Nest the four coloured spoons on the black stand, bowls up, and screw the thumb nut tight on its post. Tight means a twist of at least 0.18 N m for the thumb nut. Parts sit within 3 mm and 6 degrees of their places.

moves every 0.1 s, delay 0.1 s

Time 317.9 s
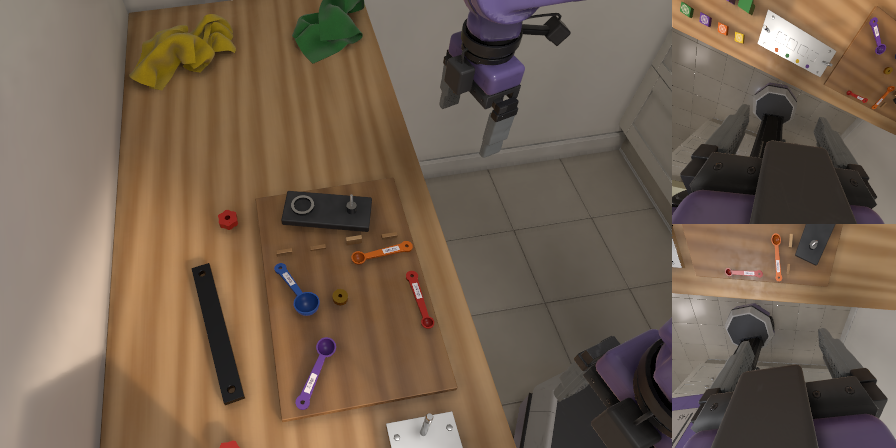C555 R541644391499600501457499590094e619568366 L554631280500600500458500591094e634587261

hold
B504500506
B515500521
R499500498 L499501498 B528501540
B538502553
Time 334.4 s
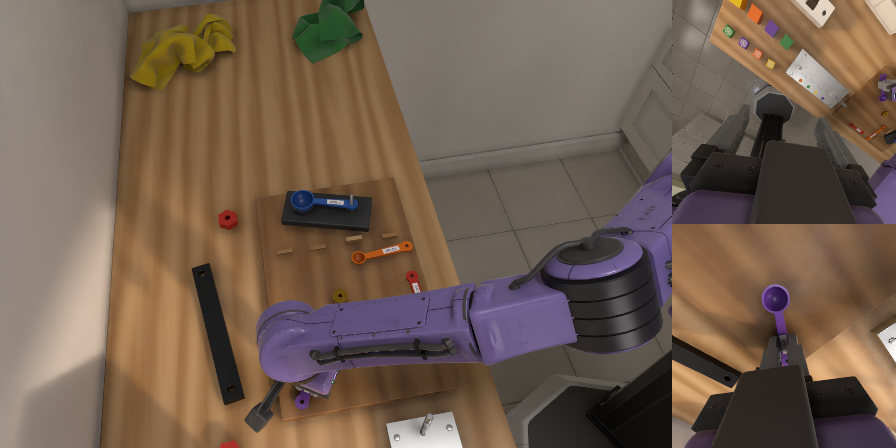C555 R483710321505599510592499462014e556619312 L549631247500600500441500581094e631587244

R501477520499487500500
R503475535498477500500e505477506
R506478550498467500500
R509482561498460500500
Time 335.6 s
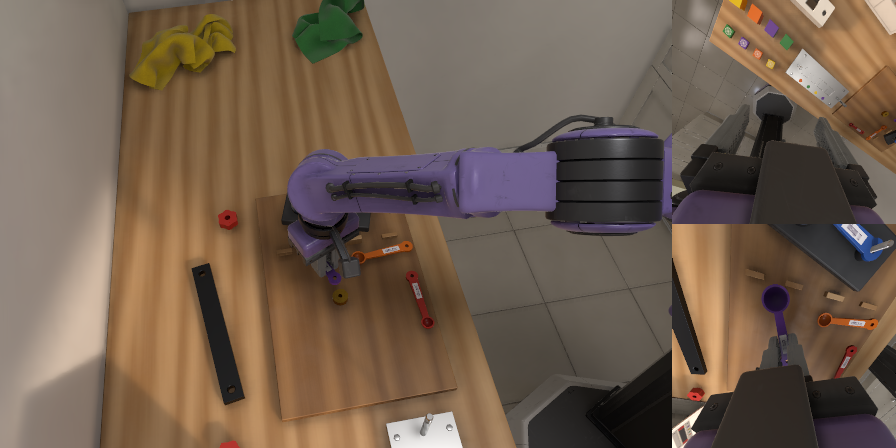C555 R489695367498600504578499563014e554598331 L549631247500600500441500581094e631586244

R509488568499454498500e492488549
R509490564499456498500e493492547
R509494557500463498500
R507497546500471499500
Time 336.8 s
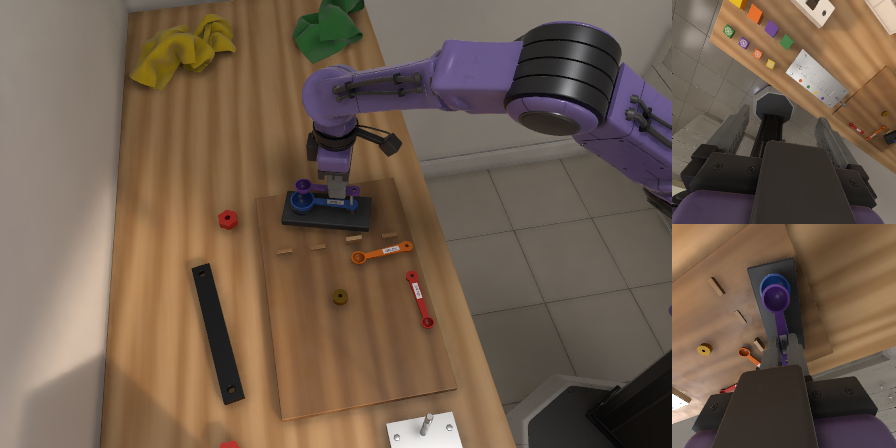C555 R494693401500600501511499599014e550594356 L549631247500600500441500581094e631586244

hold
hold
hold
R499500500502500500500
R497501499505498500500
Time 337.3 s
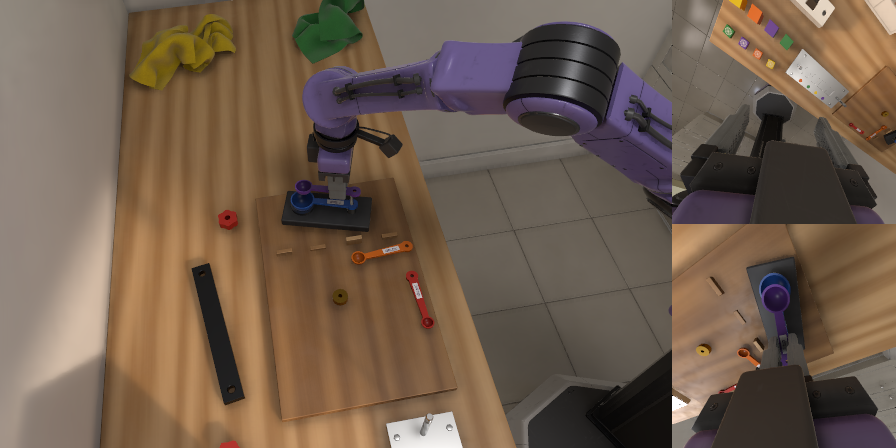C555 R494693401500600502511498599014e550594356 L549631247500600500441500581094e631586244

R496502499507497500500
R496502499
R498503499
hold
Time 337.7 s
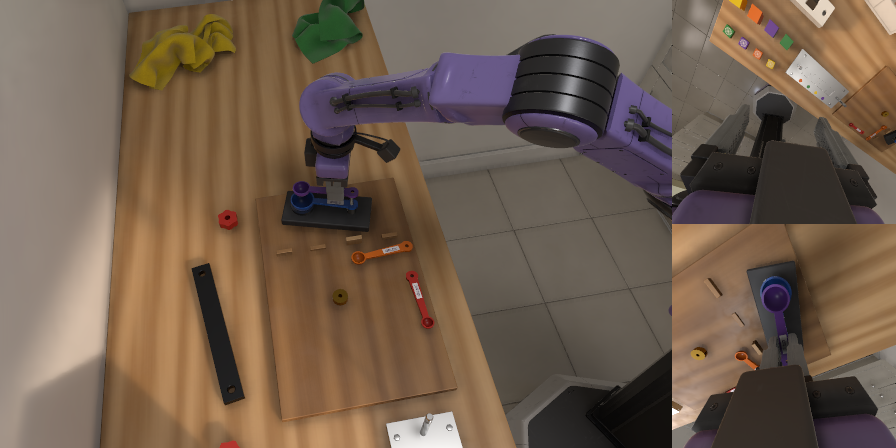C555 R493694401500600507509493599014e549595353 L549631247500600500441500581094e631586244

R500503499501500500500
hold
R500504499
R500505499
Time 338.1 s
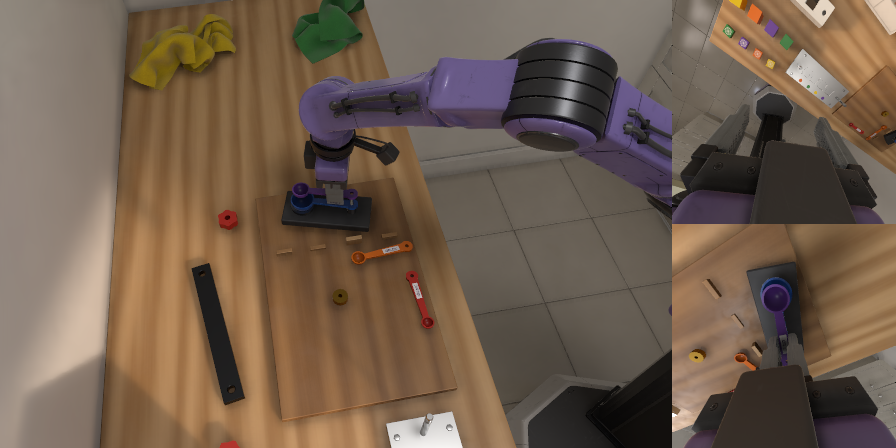C555 R493695401500600508509492599014e549595352 L549631247500600500441500581094e631586244

R500507500
R501507500
R501509499
R500509499
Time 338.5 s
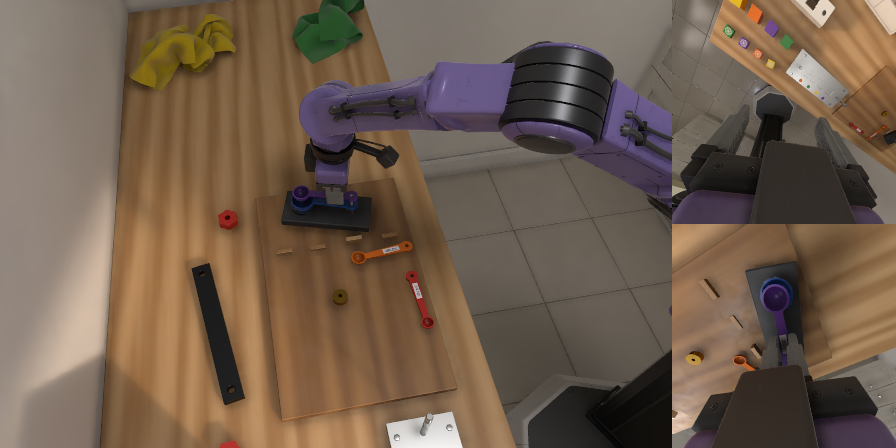C555 R493697401500600509509491599014e548596352 L549631247500600500441500581094e631586244

R500508499
R501508499
R501508500
hold
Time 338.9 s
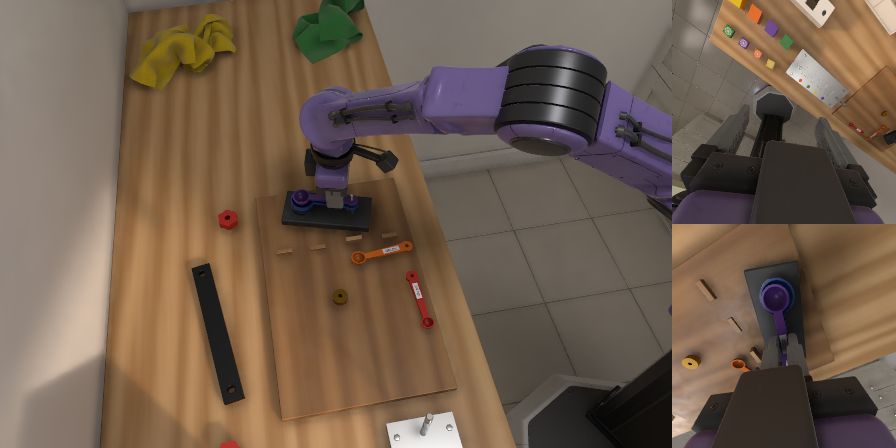C555 R493699401500600509509491599014e547597353 L549631247500600500441500581094e631586244

R500504500
hold
hold
hold
R500500500500500500516
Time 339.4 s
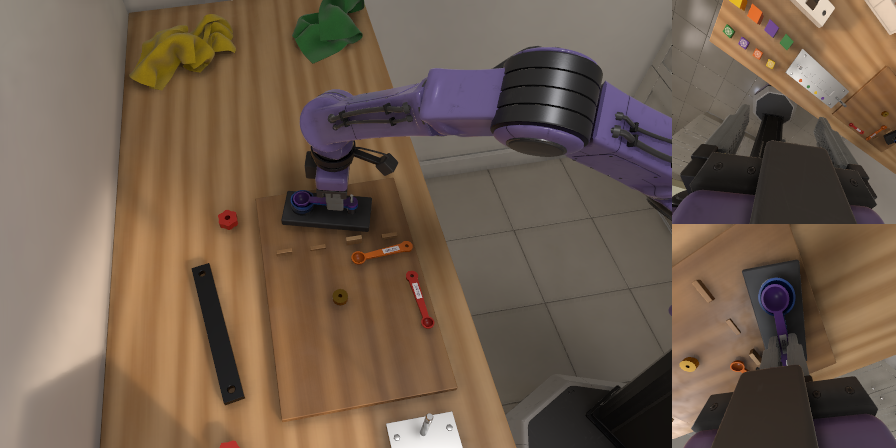C555 R493700401500600508509492599014e547598353 L549631247500600500441500581094e631586244

hold
hold
hold
R501496499
R502486498499498500500
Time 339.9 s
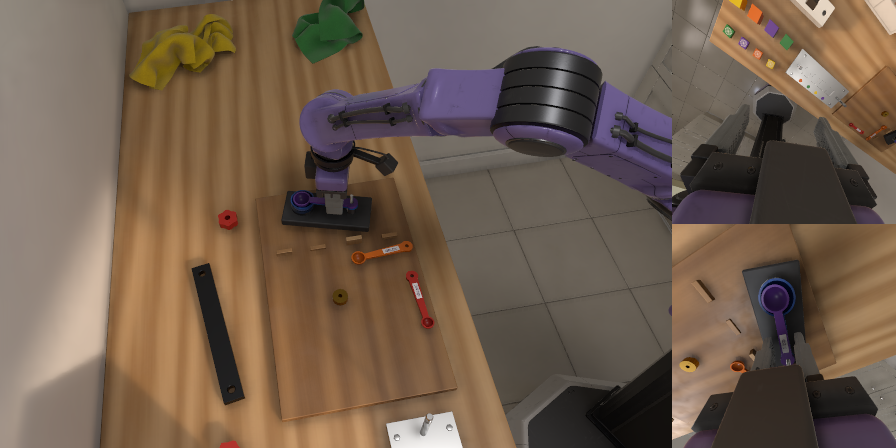C555 R493701401500600508509492599030e547598353 L549631247500600500441500581094e631586244

R507476493499495501500
R518475483498489501500e522474488
R530480472497485502500e529469484
R539490464496481503500e533468484
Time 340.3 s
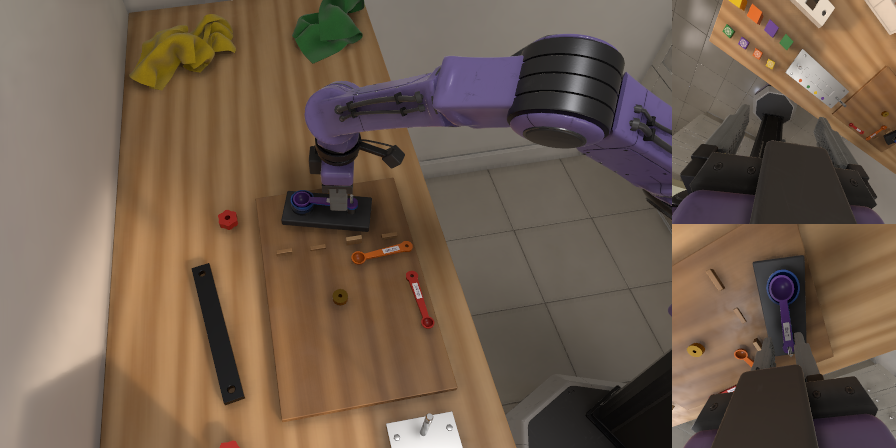C555 R495695398498600507502493600030e550594352 L549631247500600500441500581094e631586244

R543500462496480503500e533470489
R542507463496480503500
R538513467496482502500
R529517474497485502500
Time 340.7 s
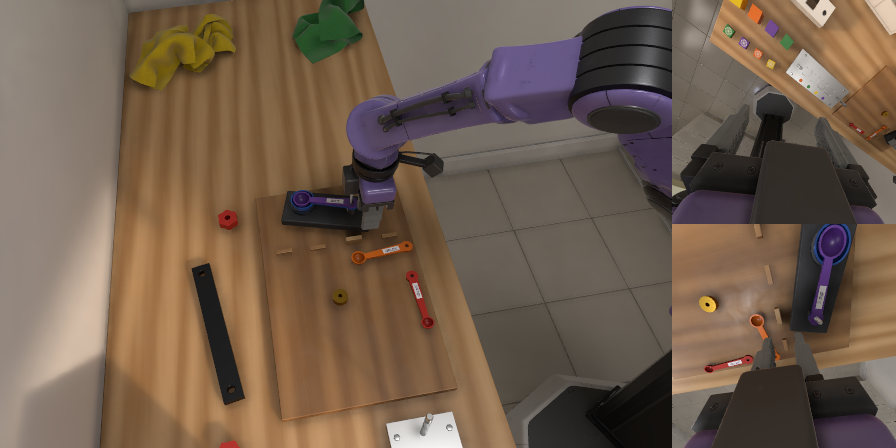C555 R508694386493600502482497598030e560584348 L549631247500600500441500581094e631587244

R520519482497489501500
R511514490
R505508495499497500500
hold
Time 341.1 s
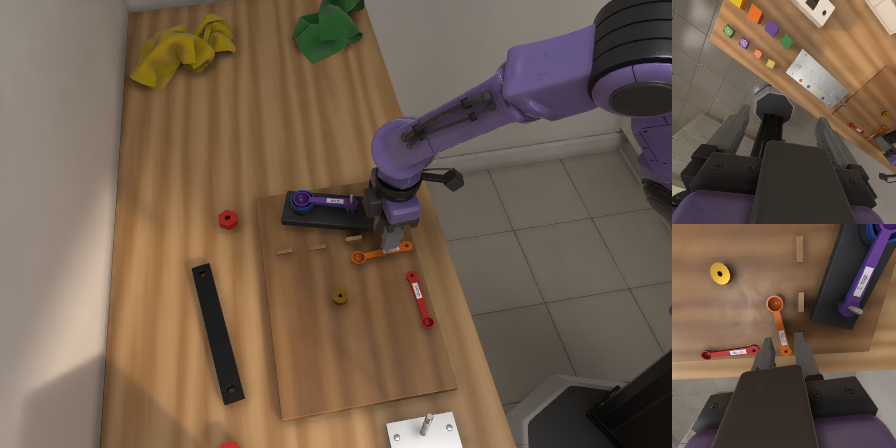C555 R514699381492600498470499595030e563581350 L549631247500600500441500581094e631586244

R501501499
hold
hold
R501507499500500500495
R502514499
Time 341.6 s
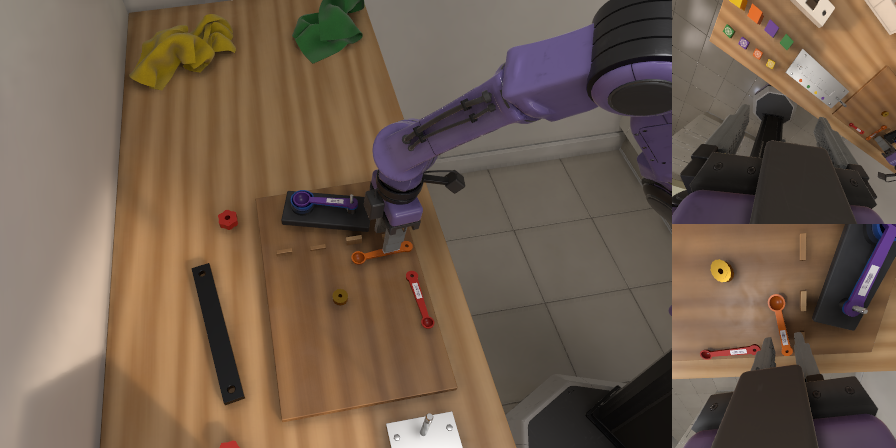C555 R514700380492600498470499595030e563581350 L549631247500600500441500581094e631586244

R503519499
R502519499
R502517499
R501514499
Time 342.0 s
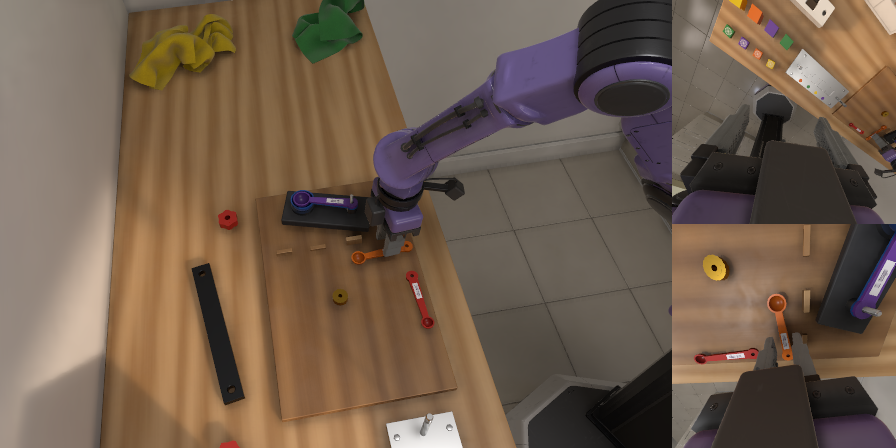C555 R515705380492600498470499595025e561583352 L549631247500600500441500581094e631586244

R500510499
R500507500
R500505500
hold
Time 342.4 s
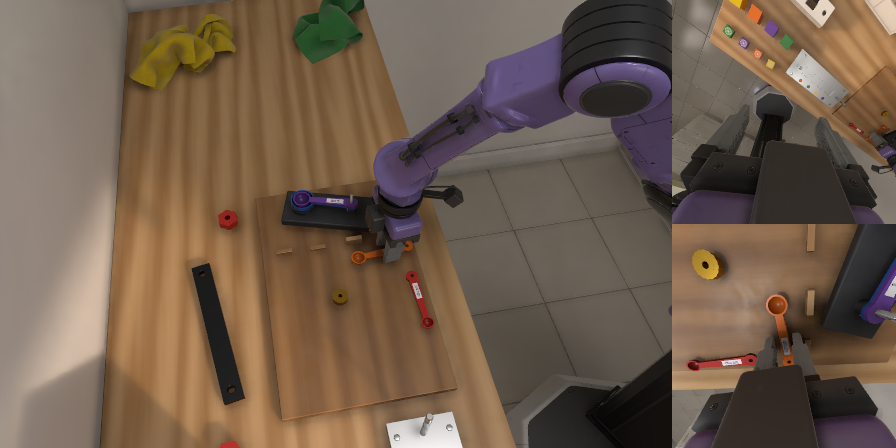C555 R515708380492600498470499595025e558585354 L549631247500600500441500581094e631586244

R500502500
hold
hold
hold
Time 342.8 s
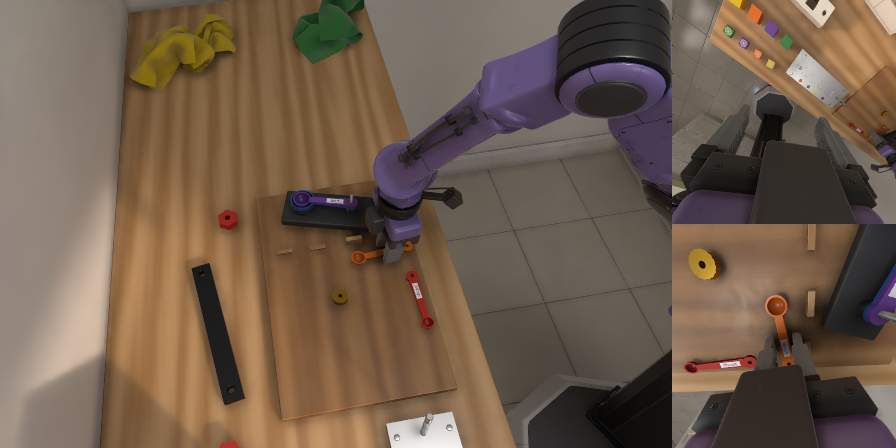C555 R515709380492600498470499595025e558585354 L549631247500600500441500581094e631586244

R500500500500500500475
hold
hold
hold
R498493502500501499500
